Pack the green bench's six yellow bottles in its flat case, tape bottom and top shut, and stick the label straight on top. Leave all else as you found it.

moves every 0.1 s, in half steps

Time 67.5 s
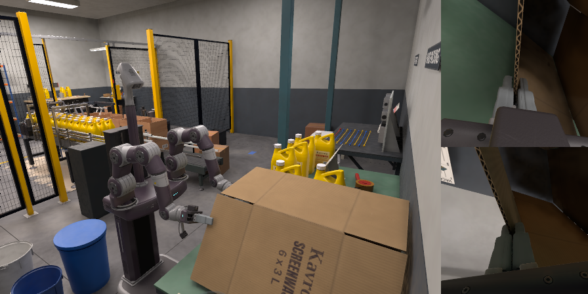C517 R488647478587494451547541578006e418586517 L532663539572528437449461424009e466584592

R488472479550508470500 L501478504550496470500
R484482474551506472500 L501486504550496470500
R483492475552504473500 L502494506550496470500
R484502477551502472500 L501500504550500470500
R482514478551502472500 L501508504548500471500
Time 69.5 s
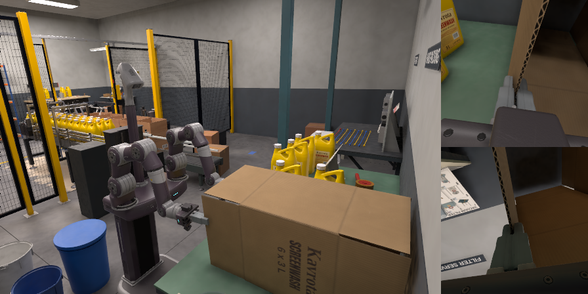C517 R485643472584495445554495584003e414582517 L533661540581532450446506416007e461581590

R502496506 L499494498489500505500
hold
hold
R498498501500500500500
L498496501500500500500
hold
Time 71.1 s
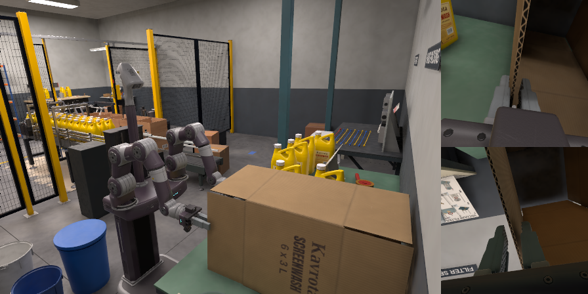C517 R488650472583508445555500583022e416582518 L534660539579531448445500417016e463581591

R517556496521504530500 L515500497500504500500
R515552497518504529500 L514500495500504500500
R508534497512502521500 L508500497
R500514500507500510500
L500498500
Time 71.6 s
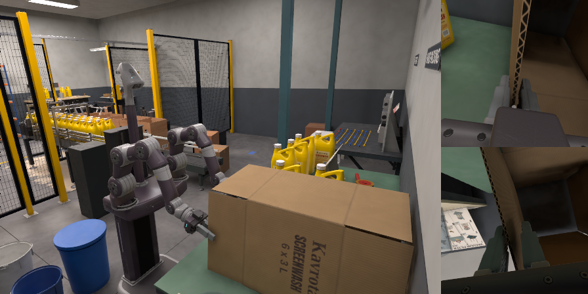C517 R491661471578531446557500582022e418581518 L538661538578531446443500418016e465582591

hold
R498498501500500500496 L498498501500500500496
hold
R498498501500500500496 L498498501502500499497
R498498501
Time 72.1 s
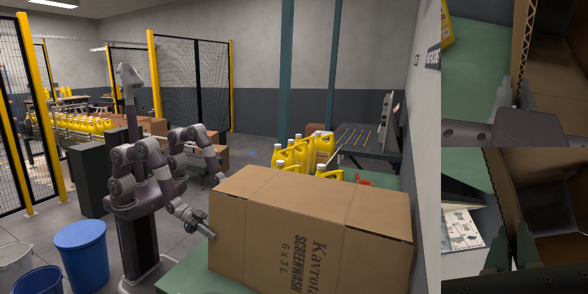C517 R491661471578531446557500582014e418581518 L538661538578531446443500418011e465582591

R498498501500500500496 L497498500
hold
R498498501500500500497 L497498500499500498497
hold
L497498500500502500500
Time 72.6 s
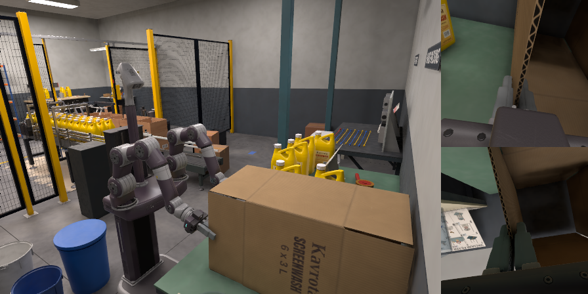C517 R491661471578532446557501582009e418581518 L538661538579531446444500417009e465582590

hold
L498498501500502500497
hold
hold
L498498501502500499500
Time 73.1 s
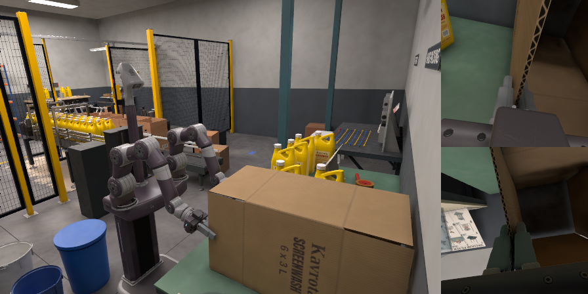C517 R491661471578532446557501582009e418581518 L538661538578531446443499418008e465582591

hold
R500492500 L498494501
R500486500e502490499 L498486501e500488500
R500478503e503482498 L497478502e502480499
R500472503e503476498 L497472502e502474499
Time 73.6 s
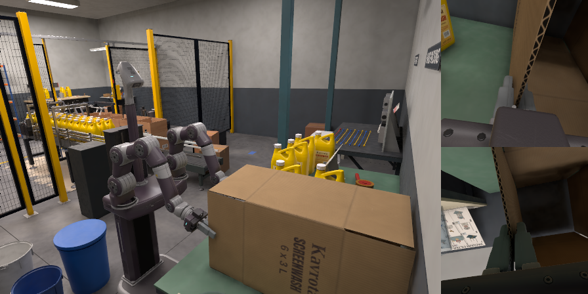C517 R491658471578532446557500582010e418579518 L538659538578532446443499418008e465580591

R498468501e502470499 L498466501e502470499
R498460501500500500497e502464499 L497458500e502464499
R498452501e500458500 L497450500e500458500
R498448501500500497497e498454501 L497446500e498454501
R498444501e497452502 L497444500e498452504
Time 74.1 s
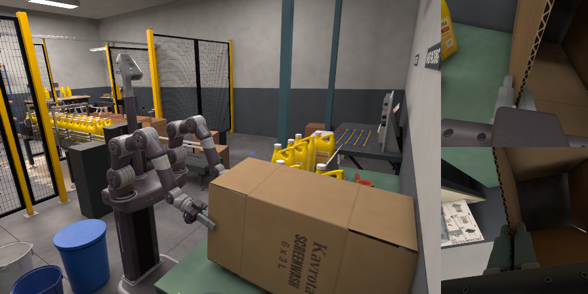C517 R491648471578532446557500582008e417568518 L538648538578532446444500417008e464570591

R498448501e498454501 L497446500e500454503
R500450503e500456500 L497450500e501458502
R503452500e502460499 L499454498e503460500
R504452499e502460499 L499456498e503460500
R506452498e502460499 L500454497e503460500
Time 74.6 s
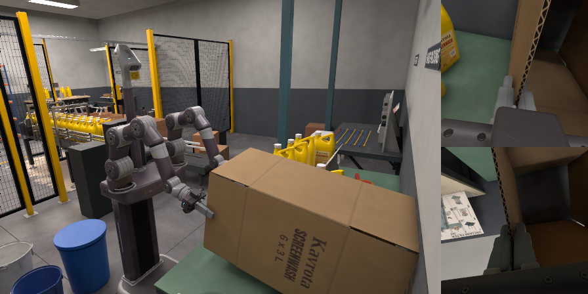C517 R490636471577532446558500582008e417556518 L537636539578532447444500417008e464558591

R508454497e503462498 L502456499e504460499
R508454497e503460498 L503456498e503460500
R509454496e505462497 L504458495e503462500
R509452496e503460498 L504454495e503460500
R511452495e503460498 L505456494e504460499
